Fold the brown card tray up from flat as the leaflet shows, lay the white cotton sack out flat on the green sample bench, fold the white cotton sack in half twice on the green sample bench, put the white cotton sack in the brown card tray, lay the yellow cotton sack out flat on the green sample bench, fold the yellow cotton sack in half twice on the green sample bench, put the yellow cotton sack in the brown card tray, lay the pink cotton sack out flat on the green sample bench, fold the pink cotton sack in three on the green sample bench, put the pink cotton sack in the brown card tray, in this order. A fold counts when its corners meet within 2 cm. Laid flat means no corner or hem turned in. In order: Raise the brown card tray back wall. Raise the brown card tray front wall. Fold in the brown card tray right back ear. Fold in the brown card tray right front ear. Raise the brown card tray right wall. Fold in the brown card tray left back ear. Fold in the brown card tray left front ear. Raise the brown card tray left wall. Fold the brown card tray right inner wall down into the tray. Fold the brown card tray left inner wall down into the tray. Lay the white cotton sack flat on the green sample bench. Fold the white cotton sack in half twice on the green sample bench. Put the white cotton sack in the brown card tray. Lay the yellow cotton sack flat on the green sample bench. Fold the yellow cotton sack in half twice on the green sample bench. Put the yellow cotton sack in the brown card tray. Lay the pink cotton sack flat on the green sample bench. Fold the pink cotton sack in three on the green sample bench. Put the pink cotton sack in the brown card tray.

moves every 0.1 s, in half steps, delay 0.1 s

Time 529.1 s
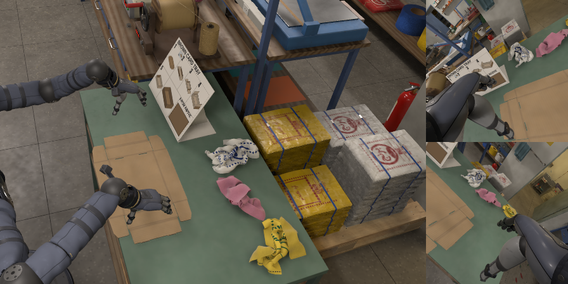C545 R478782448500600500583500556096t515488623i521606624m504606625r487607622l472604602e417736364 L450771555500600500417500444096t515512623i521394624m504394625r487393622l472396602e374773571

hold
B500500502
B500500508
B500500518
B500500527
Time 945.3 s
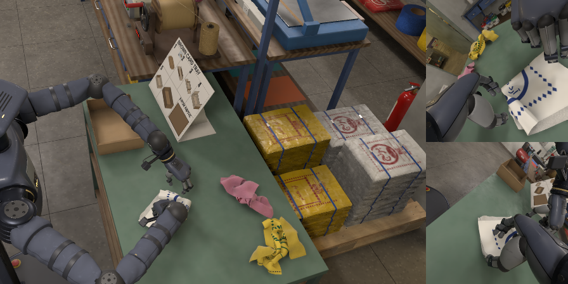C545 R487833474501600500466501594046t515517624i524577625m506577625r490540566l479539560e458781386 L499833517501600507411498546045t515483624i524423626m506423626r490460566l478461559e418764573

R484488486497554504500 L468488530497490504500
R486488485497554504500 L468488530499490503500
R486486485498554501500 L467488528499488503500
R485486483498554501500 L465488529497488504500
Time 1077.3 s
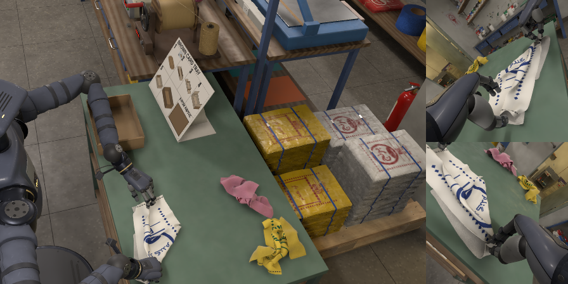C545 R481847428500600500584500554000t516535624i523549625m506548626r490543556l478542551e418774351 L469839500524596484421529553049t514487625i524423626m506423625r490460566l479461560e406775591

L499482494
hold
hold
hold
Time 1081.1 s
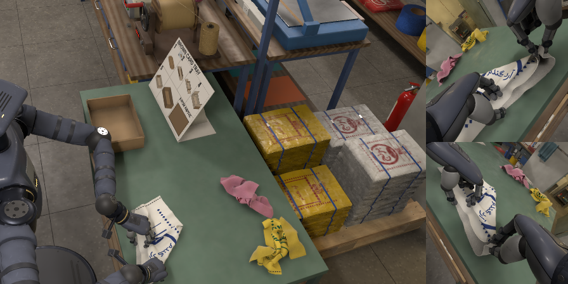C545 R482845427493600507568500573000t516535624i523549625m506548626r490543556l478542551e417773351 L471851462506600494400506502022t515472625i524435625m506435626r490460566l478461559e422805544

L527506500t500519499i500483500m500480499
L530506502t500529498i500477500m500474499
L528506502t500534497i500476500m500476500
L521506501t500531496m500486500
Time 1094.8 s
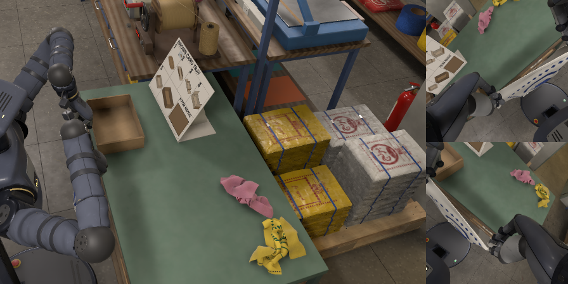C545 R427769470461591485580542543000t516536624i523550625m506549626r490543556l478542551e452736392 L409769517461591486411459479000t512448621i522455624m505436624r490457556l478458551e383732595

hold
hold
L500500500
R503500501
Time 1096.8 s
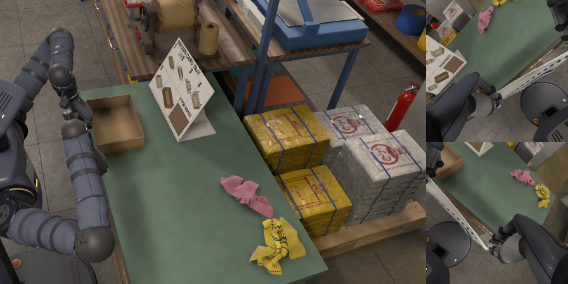C545 R427769470461591485580542543000t516536624i523550625m506549626r490543556l478542551e452736392 L409769517461591486411459479000t512448621i522455624m505436624r490457556l478458551e383732595

hold
hold
hold
hold
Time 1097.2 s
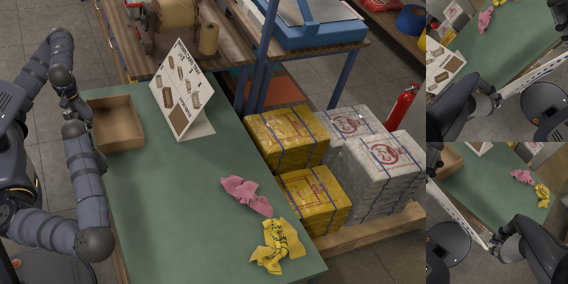C545 R427769470461591485580542543000t516536624i523550625m506549626r490543556l478542551e452736392 L409769517461591486411459479000t512448621i522455624m505436624r490457556l478458551e383732595

hold
hold
hold
hold
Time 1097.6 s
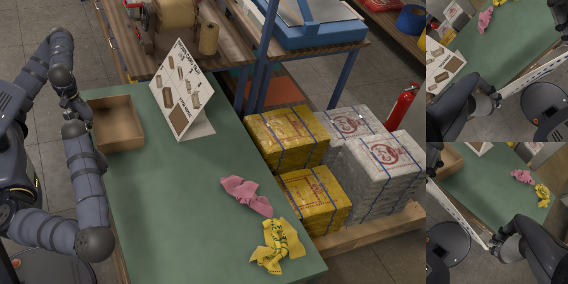C545 R427769470461591485580542543000t516536624i523550625m506549626r490543556l478542551e452736392 L409769517461591486411459479000t512448621i522455624m505436624r490457556l478458551e383732595

hold
hold
hold
hold
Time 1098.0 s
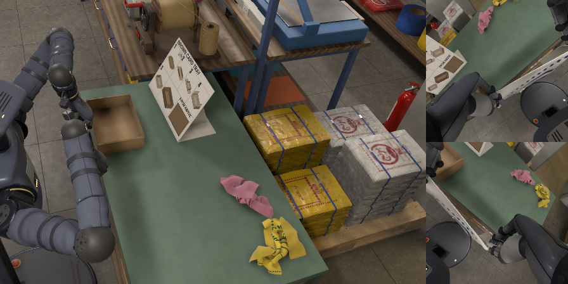C545 R427769470461591485580542543000t516536624i523550625m506549626r490543556l478542551e452736392 L409769517461591486411459479000t512448621i522455624m505436624r490457556l478458551e383732595

hold
hold
hold
hold
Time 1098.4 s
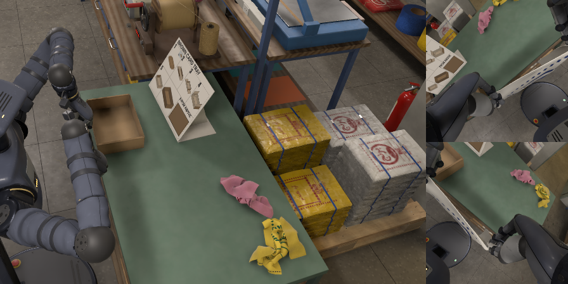C545 R427769470461591485580542543000t516536624i523550625m506549626r490543556l478542551e452736392 L409769517461591486411459479000t512448621i522455624m505436624r490457556l478458551e383732595

hold
hold
R503504501497506499500 L501506502
R505510502495514496500 L504510503499502498500
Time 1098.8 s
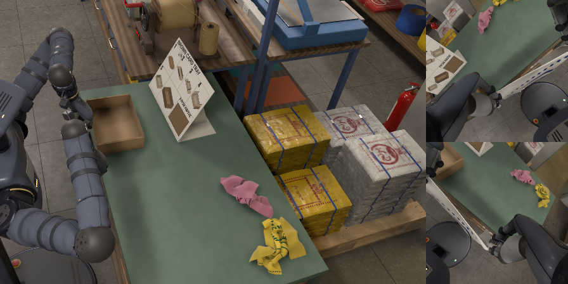C545 R428769470461591485580542543000t516536624i523550625m506549626r490543556l478542551e452736392 L409769517461591486411459479000t512448621i522455624m505436624r490457556l478458551e383732595

R506516504492522493500 L506516504498506496500
R508520503491528491500 L509520504499506494500
R511522503491530491500 L509522504499506494500
R511522503489532492500 L509522504499506494500
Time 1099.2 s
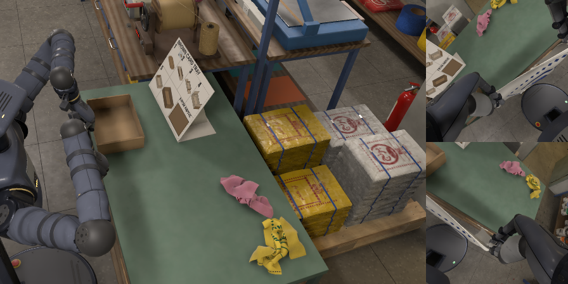C545 R429773470463592486588539526000t516536624i523550625m506548626r490543556l478542551e452733395 L410773518463592486410461482000t512448621i522455624m505436624r490457556l478458551e384735596

R511522503488532490500 L509522504500508496500
R509522504488532490500e496474527 L509522504498508496500
R509522504489530492500e488466524 L510522506497506495500
R509520504491530491500e482464523 L509522504499506494500
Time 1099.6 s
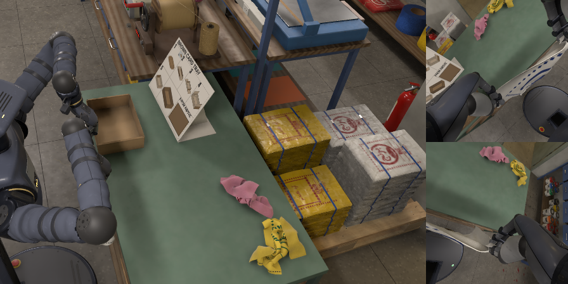C545 R432778471465593487594535500000t516536624i523550625m506548626r490543556l478542551e452729401 L413778519466593487407464488000t512448621i522455624m505436624r490457556l478458551e384738598

R506516504494524492500e489474522 L508518503500504496500
R504512500495518494500e496484518 L505512502500504496500
R504506498496510497500 L503506501
hold
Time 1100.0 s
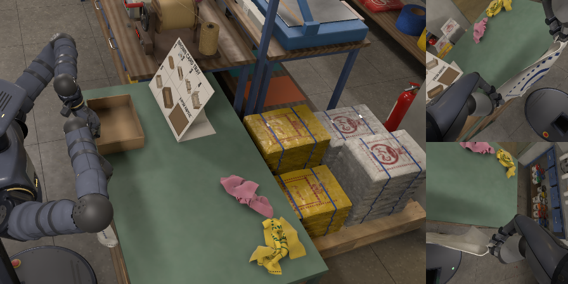C545 R433781472468594488594530483000t517536624i523550625m506548626r490543556l478542551e450723405 L414781520468594488406467491000t512448621i522455624m505436624r490457556l478458551e384741600

R500500500
hold
hold
hold
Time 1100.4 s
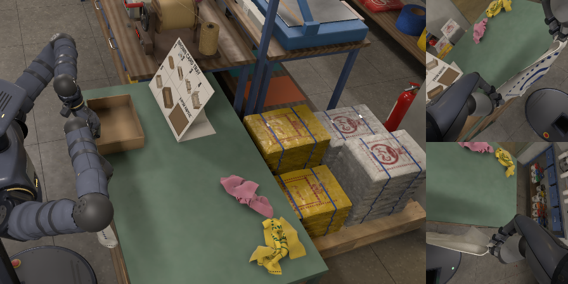C545 R433781472468594488594530483000t517536624i523550625m506548626r490543556l478542551e450723406 L414781520469594488406468491000t512448621i522455624m505436624r490457556l478458551e383741600

hold
L500500500
hold
hold
hold
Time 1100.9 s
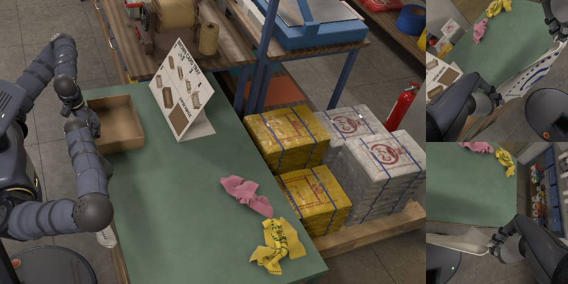C545 R433781472468594488594530483000t517536624i523550625m506548626r490543556l478542551e450723406 L414781520469594488406468491000t512448621i522455624m505436624r490457556l478458551e383741600

hold
hold
hold
hold
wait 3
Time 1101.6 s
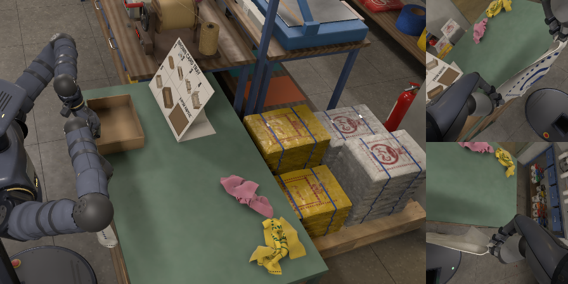C545 R433781472468594488594530483000t517536624i523550625m506548626r490543556l478542551e450723406 L414781520469594488406467491000t512448621i522455624m505436624r490457556l478458551e383742600

hold
hold
hold
hold
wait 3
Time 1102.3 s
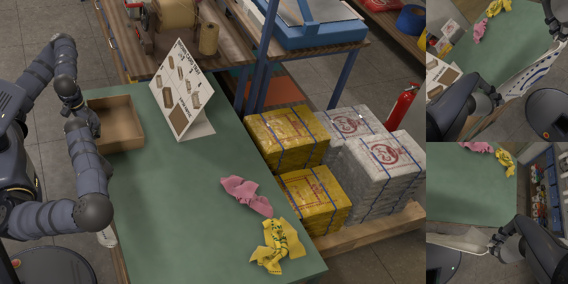C545 R433781472468594488594530483000t517536624i523550625m506548626r490543556l478542551e450723405 L414781520469594488406468491000t512448621i522455624m505436624r490457556l478458551e383742600

hold
hold
hold
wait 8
R511520503501500497500 L510518506501500497500
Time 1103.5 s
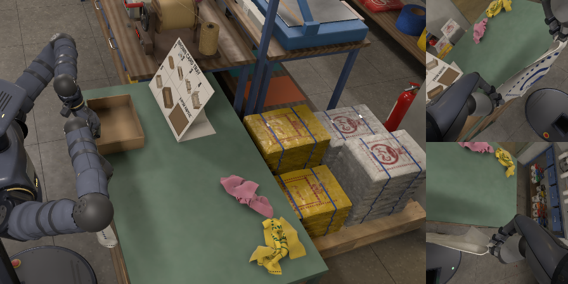C545 R433781472468594488594530483000t517536624i523550625m506548626r490543556l478542551e450723406 L414781520469594488406468491000t512447621i522455624m505436624r490457556l478458551e383742600

R524540508502500495500 L522540513502500495500
R543558514503500489500 L542560521504500491500
R559570519504500487500 L557570527505500488500t505487494
R570572523506500486500 L566572529506500486500
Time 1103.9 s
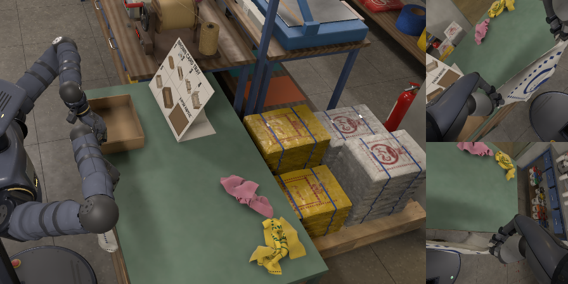C545 R440791474473596489595525483000t517536624i523550625m506548626r490543556l478542551e453726407 L421791523473596490404472491000t512447621i522455624m505436624r490457556l478458551e384746602

R574568525508500485500 L572568531505500484500e505540509
R576564526507500483500 L575564533507498483500
R577562528507500483500e521532519 L575562533507498483500
R581560531506496486500e518532518 L578560534504498487500
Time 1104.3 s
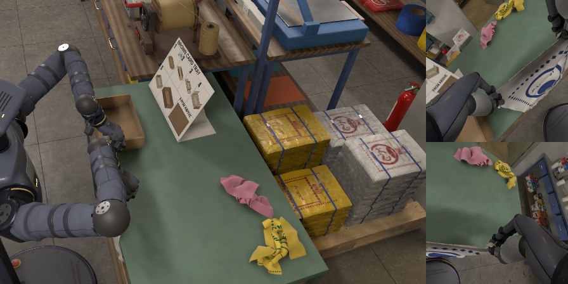C545 R457806480484598494598515484000t517536624i523550625m506548626r490543556l478542551e459735410 L437806530484599495402483489000t512447621i522455624m505435624r490457556l478458551e386755604

R585556531503494489500e519536515 L583556536503496489500
R585554531504492491500e519538515 L586554537503494489500
R585554531504492491500e517536516 L585554535504494491500
R587554530504492491500e515536521 L583552536504494491500
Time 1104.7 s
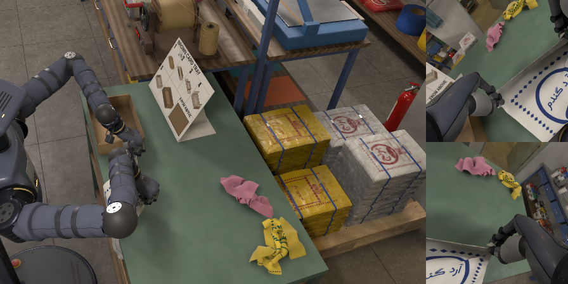C545 R475818487491599496599509490000t517536624i523550625m506548626r490543556l478542551e463743414 L456818537491600497401491487000t512447621i522455624m505435624r490457556l478458551e389764603

R588552532504492491500 L583552536503494489500
R586552532503492489500 L586554537503494489500
R586554532504492491500 L586554537504494491500e530528480
R590550531505494493500e508526516 L589548538504494494500e532522475
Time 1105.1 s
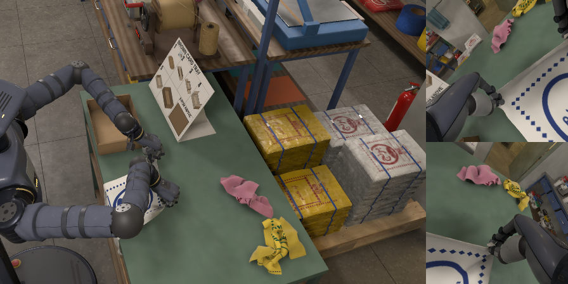C545 R494830494497600498600503496000t517536624i523550625m506548626r490543556l478542551e467751419 L474830544497600499402497483000t512448621i522455624m505435624r490457556l478458551e395771600

R592544531504496494500e510536537 L592542539502496495500e536524473
R594538535e510542546 L592540539e538524469
R595536537e507544553 L592536540501498497500e541524461
R597534536e502544557 L595534541e545524452
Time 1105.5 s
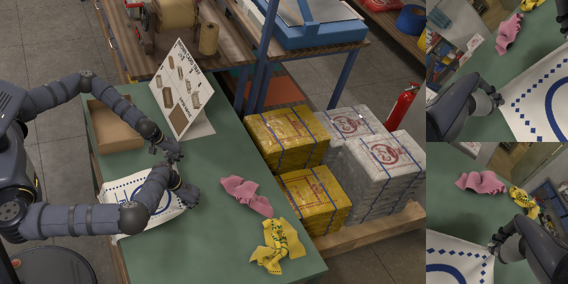C545 R514840502499600500600501499000t517536624i523550625m506548626r490543556l478542551e469759428 L494839552499600500402499481000t512448621i522455624m505435624r490457556l478458551e403776594

R593534533e500548563 L592532540e547526447
R582532528e495546561 L580530533e540526446
R563528522 L561528527e537524450
R540518513 L540518520
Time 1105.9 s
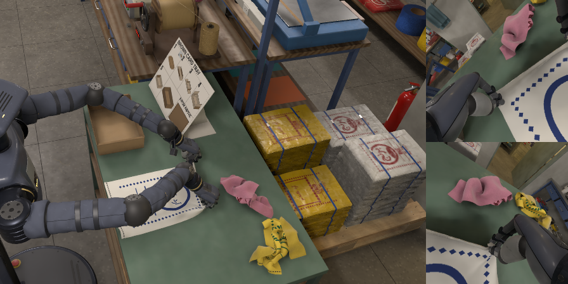C545 R532847508499600500600501499000t517536624i523550625m506548626r490543556l478542551e469770441 L512847559499600500402499481000t512448621i522455624m505435624r490457556l478458551e412782582

R522510504 L520510512
R510502502 L508504507
R504500498
hold
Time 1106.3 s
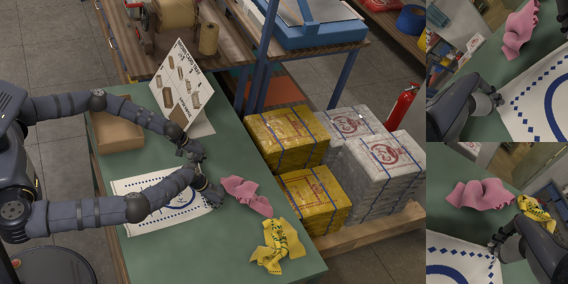C545 R536849510499600500600501499000t517536624i523550625m506548626r490543556l478542551e468775447 L516849561499600500402499481000t512448621i522455624m505435624r490457556l478458551e416784577

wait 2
Rt501520492i499492496m500491494 L502496504t505492496i499504498m501506497
R503498496t499503498i501508501m501508499r500500503l500500502 Lt504511502i503488503m501497500r500502503l501502502
R504498495t498483500i502527502m500526500r501497505l501497505 L502494504t503532504i503471503m501487501r500501505l500501504
R504496495t497475501i500529500m499526500r500498505l501498504 L501494506t503539504i504464502m500484501r500502506l500502505
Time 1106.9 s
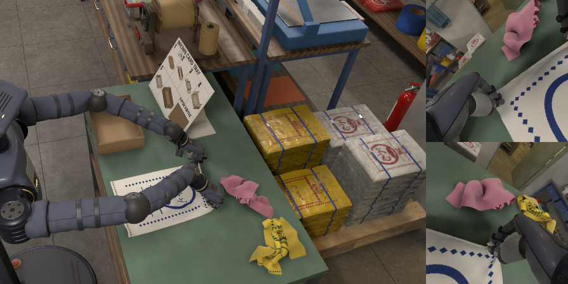C545 R536849510500600500600500499000t518537624i524552626m508551626r490543557l478542552e468775447 L516849561500600500402500481000t512448621i522453624m506434624r490458557l478459551e416784576

R504496498m499523500l500499503 L502494504t502532502i500478500
R504494498i499510498m499512499r500500502l500500502 L501496502i499488499r500500502l500500502
Rr500500502 L501496502i499496499r500500502l501500502
R504494498r500500502l500500502 L502494504r500500502
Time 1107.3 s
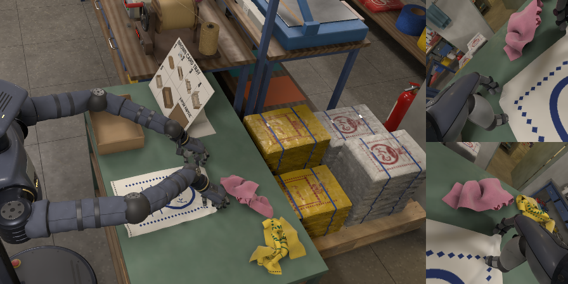C545 R537849509500600500600500498052t515513625i524580626m507580626r490540562l478539556e468774446 L517848562500600500402500481052t515487624i524421626m506419625r490459563l478461556e416784577

R505486497r500500502 L501484506r500500502l501500502
R504474495500498500500r500500502l501500502 L498476505r500500502l500500502
R497466490500488500500r500500502 L491468505
R490462485500480500500 L482464505
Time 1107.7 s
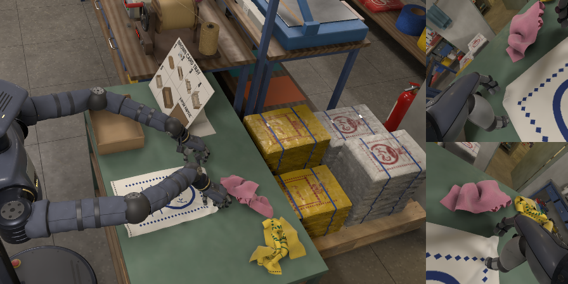C545 R538846509500600500600500499055t515512625i524582625m506582625r490540565l478539559e468773445 L517845563500600500402500481055t515489624i524418625m506419625r490459565l479461559e416783577

R485464479500472500500 L475462504
R483464480500468500500e505466444 L471464501
R483470484500472500500 L476472501500500500500
R486478489500480500500 L483480502
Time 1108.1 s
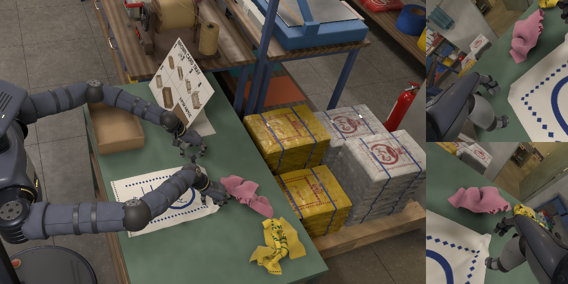C545 R535838505500600500598500518055t515512625i524582625m506582625r490540566l479539560e470767434 L512838564500600500402500481055t515489624i524418625m506419625r490459566l478461560e412778584

R493490495500490500500 L491490500
R499498498
hold
hold
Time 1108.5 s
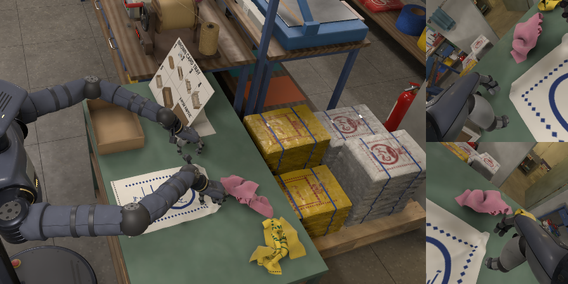C545 R533835503501600500596500527055t515512625i524582625m506582625r490540566l479539560e470764429 L510835564500600500402500481055t515489624i524418625m506419625r490459566l478461560e410777586

R492502502501492502500t500503499i500496500m500496500 L501502497501500497500t500495500i500504500m500504500
R483504506502482504500t500504499i500495500m500495500 L504504494502498495500i500505500m500505500
R474506511504472503500t500505500i500495500m500495500 L505506488503496492500t500495500i500505500m500505500
R469508514505464504500t500504500i500495500m500495500 L508508485503496489500t500496500i500505500m500505500
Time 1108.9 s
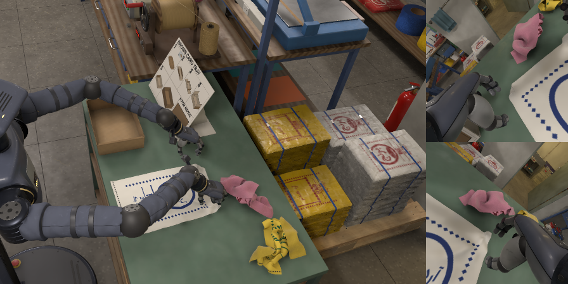C545 R532835504500600500595500532052t515513624i524580625m506580625r490540566l479539560e470765428 L510835564501600501402502480051t515486624i524420625m506421625r490459566l478461560e410777586

R465510515505460504500t500504500i500495500m500495500 L508508485503494487500t500496500i500505500m500505500
R465510515505460504500t500504500i500495500m500495500 L508508485503494487500t500496500i500505500m500505500e503500496
R463508516505460504500t500504500i500496500m500495500 L506508486503496489500t500496500i500505500m500505500
R465508515505460504500t500504500i500496500m500495500 L508508485503496489500t500496500i500505500m500505500
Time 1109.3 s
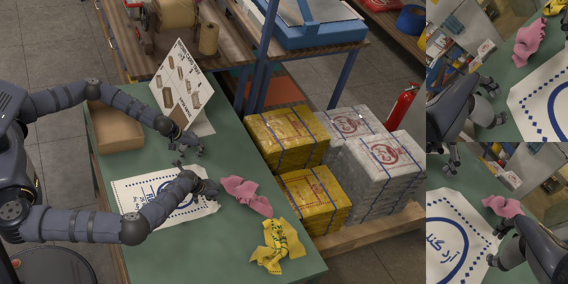C545 R524837508496600502581502559039t515519624i524573625m506573625r490540566l479539560e470768423 L512837560510599503404511476038t515481624i524427625m506428625r490459566l478461560e410778585

R465508515504460503500t500504500i500496500m500495500 L508510485503494489500t500496500i500505500m500505500
R465510515505460504500t500504500i500496500m500495500 L508508485503494487500t500496500i500505500m500505500
R465510515503460505500t500504500i500496500m500495500e499524498 L506508486503496487500t500496500i500506500m500505500
R465508515503460505500t500504500i500496500m500495500e499524503 L506508486503496487500t500496500i500506500m500505500
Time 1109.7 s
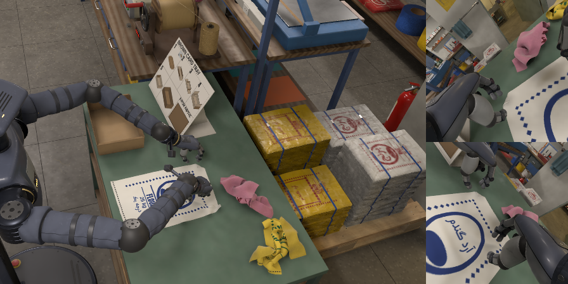C545 R517839511493600503562502578030t515523624i524568625m506567625r490540566l479539560e470773421 L514838557517598506405518473029t515477624i524433626m506433625r490459566l478461560e411780584

R463508519505460504500t500504500i500496500m500495500e499526507 L509508487503494489500t500496500i500506500m500505500
R463510516505462504500t500504500i500496500m500495500 L508508485503494489500t499496500i500506500m500505500
R467512515504462503500t500505500i500496500m500495500 L508510485503496489500t499496500i500506500m500505500
R469516514504464503500t500505500i500495500m500495500 L505516488503496489500t500495500i500506500m500505500
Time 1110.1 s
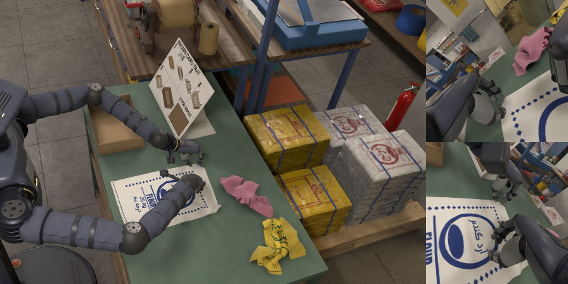C545 R509841515488599503533501594018t515528624i524563625m506560625r490540566l479539560e470778422 L516840554527596509409528470016t515471624i524441626m506440626r490459566l478461560e412783582

R479524511502476504500t500505500i500495500m500495500 L505520493503498492500t500495500i500506500m500505500
R491534505501490502500t500505500i500495500m500495500 L502528495t500495500i499505500m500506500
R496536502500496500500t499505500i500495500m500495500 L501532497t500495500
R500534500t499505500i500495500 L500532500t500495500
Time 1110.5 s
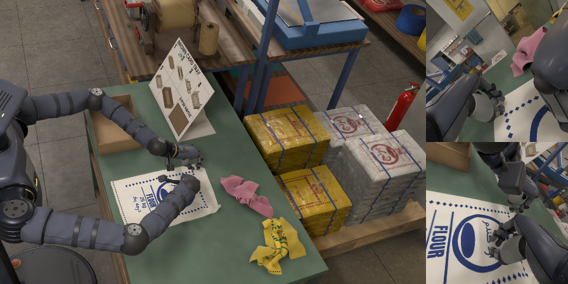C545 R504846517485599503516500599006t516534624i524557625m506554626r490540566l479539560e469784425 L518845552532594511411534469004t515466624i524448626m506447626r490459566l478461560e413787580

R500522500t500505500i500495500 L500524500t500495500
R500510500t500505500i500495500m500498500 L498516501t500495500
R499508498t500505500i500494499m500497501 L500510500t500499499i500501499m500501499
Rt500506500 L500504500t501489496i498509497m500507497r500500499l501500499
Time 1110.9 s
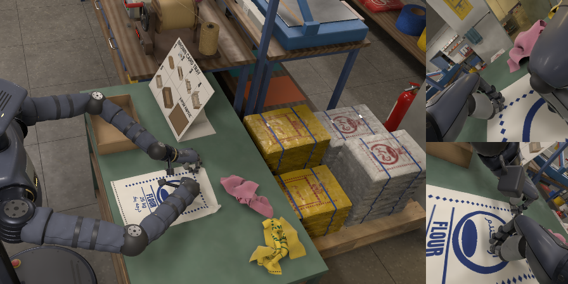C545 R504851517486599503515499599000t515539625i524551626m506549624r490540566l479539560e469787426 L517850552532594511411534469000t515460625i523449626m506449626r490459566l478461560e413791579

Rt500507500 L502504499500498500500t503475488i496516493m499514492r500500497l501500497
Rt501511496i498495498m500497498 Lt506462478i493522489m498519488
Rt503529488i495487495m499489494r500500498l500500498 Lt507461475i493521488m498519487r500500497l501500497
Rt505543476i492481490m498482488r500500497 L501500502t507462476r500500497l500500498
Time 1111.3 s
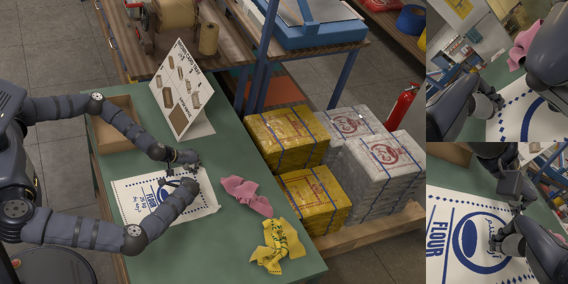C545 R504851518486599503515499599000t515541626i524548625m506547625r490540566l479539560e469787426 L517851552532594512411534468000t514457623i522453624m505453624r490459563l479461557e413791578

Rt506546473i491478488m497481487l501500497 Li493519489l500500498
Rr500500497 Lt506465478i492519490r500500497l500500498
Ri491479488r500500497l501501497 L503500505l501499498
Rt506534477i491480489m498490493 L506502512t505469481i494515491m499514490r500499497l500499498
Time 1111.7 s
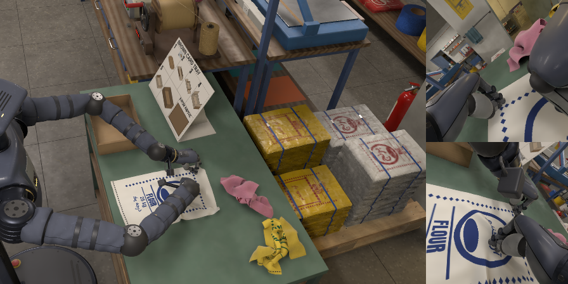C545 R504851517486599502515500599000t515553622i525547625m505538620r490540563l479539557e469787426 L517851552532594512411534468000t515454622i524453625m505454624r490460560l479461555e413791578

Rr500500497l500500498 L512504523t505469482l500499498
Rl500500498 L514504531t506468481
Rr500501497l500500498 L515504535t506466478i492520489m498517488r500499499l500499499
Rl500501498 L516504537l500499499
